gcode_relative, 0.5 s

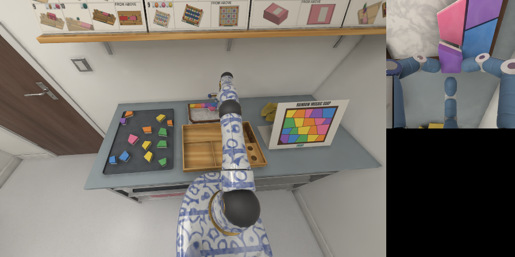R 740 -106 68, 13 -3 -99, 86 -49 13, 26, tips 0 -24 133, 22 13 133, -12 7 128. Base. Camera 15 147 745, 61 -4 -79, -6 -100 0

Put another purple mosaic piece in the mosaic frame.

G91 G1 X1.5 Y1.8 Z-10.4 A0.0 B0.0 C0.0 S10.5
